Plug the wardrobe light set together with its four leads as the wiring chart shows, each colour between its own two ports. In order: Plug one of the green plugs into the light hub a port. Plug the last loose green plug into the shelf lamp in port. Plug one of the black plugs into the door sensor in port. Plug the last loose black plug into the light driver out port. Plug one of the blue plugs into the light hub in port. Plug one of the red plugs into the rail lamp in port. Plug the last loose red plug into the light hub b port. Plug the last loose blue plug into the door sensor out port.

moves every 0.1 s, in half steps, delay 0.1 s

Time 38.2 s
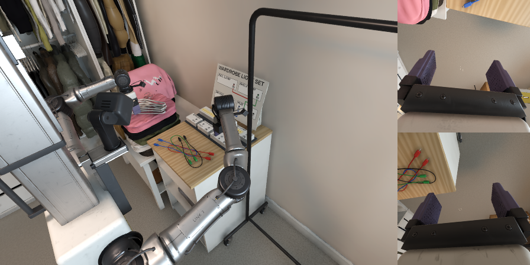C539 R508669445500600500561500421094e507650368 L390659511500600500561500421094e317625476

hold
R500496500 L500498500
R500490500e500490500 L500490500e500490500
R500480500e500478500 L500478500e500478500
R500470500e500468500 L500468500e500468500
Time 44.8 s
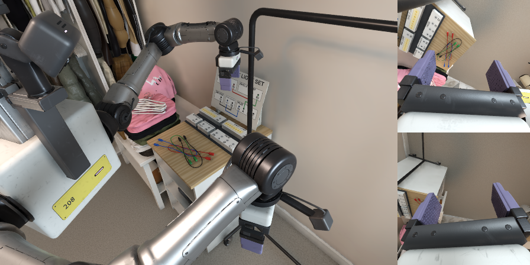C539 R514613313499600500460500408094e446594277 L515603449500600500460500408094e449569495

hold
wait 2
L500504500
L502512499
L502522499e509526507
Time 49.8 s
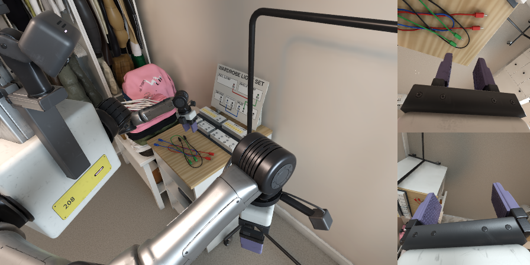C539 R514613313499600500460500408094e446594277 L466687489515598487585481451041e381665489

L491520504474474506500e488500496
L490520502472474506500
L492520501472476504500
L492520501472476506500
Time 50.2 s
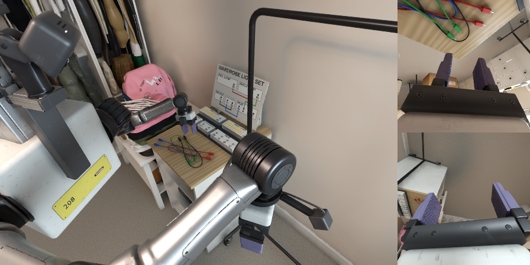C539 R514613313499600500460500408094e446594277 L464691490515594470593477472041e379666488

L492520501472476506500
L492522501474476506500e489506489
L490522502474476506500e485492499
L491520504472476506500e487498494
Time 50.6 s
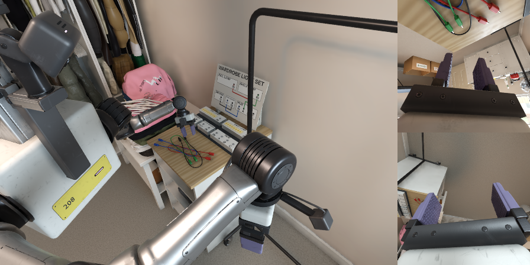C539 R514613313499600500460500408094e446594277 L462696490518587454597477494041e378669485

L493518503472476506500
L494518500474476506500
L494520502474476506500
L493522505472476506500
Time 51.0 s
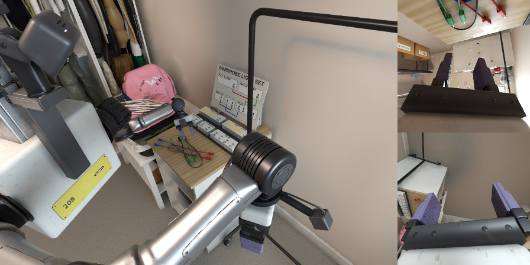C539 R514613313499600500460500408094e446594277 L460700491524577441597483516041e376671482

L496522506472476506500
L497528503474476506500
L499538498476476505500
L502552493478480504500
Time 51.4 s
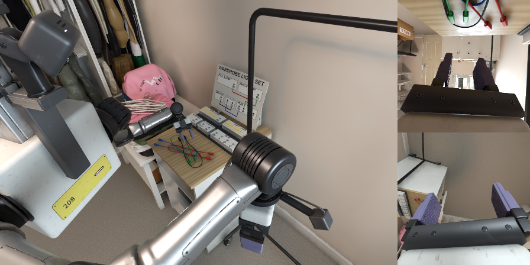C539 R514613313499600500460500408094e446594277 L459706491532565432593492536041e376675478

L505560490482484505500
L505552490488488502500
L503534492492492501500
L501518497496496501500
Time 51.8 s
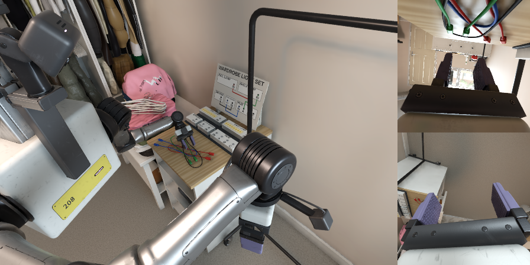C539 R514613313499600500460500408094e446594277 L460717489539557428588499547041e378680473

hold
L500500500
hold
L499502498500500500480
L505512492
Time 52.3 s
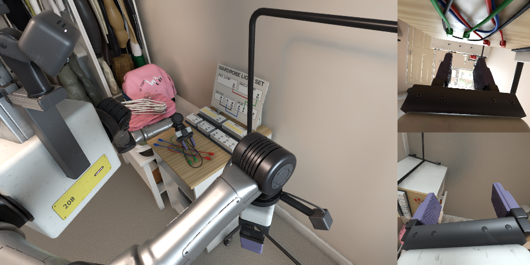C539 R514613313499600500460500408094e446594277 L460718489539557428588500548041e379681472

L511524483
L515536473
L517542466
L516538468
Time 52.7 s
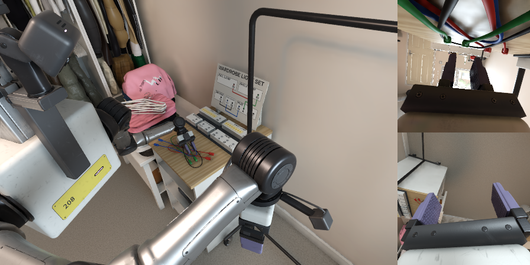C539 R514613313499600500460500408094e446594277 L463724485539557428588500548024e380683470

L511528479
L506520487
L505512492
L502506495
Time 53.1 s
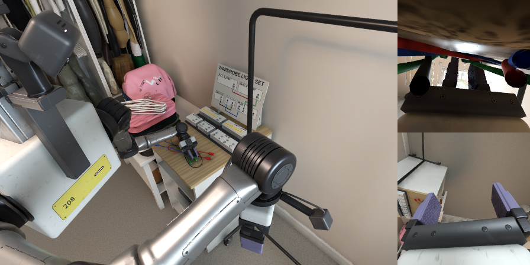C539 R514613313499600500460500408094e446594277 L465730480539557428588500548021e382685466

hold
L500500500500500500479
hold
hold
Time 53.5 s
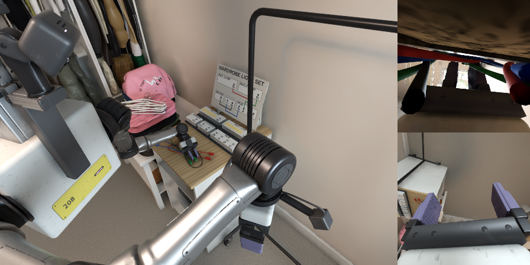C539 R514613313499600500460500408094e446594277 L465730480539557428588500548021e383686466

hold
hold
hold
hold
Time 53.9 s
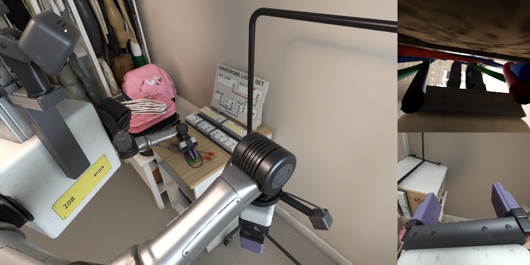C539 R514613313499600500460500408094e446594277 L465730480539557428588500548012e383686466

hold
L500486500504502500500
L500470500508504499500
L500448504514508497500
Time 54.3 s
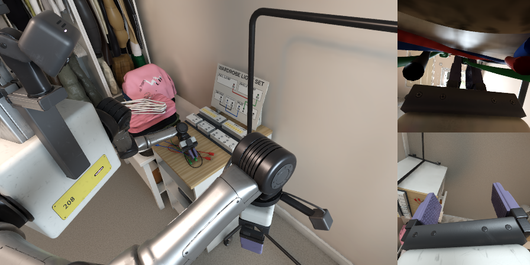C539 R514613313499600500460500408094e446594277 L465728480538559429588499547012e382685466

L502430506519514495500
L505430507524516495500e490482525
L510442509526518494500
L518464514526518494500
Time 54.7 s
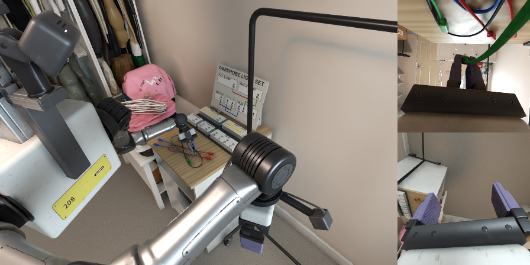C539 R514613313499600500460500408094e446594277 L466715481534568435592490537012e379681470

L523480521528520494500
L526490522529520493500
L524492523529520493500
L526494522529520493500
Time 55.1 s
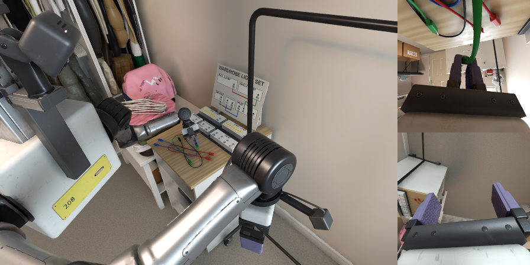C539 R514613313499600500460500408094e446594277 L471711485528579446596479519012e382678477

L528492522529520493500
L528492522529520493500
L526492522532520494500
L528492523532518494500
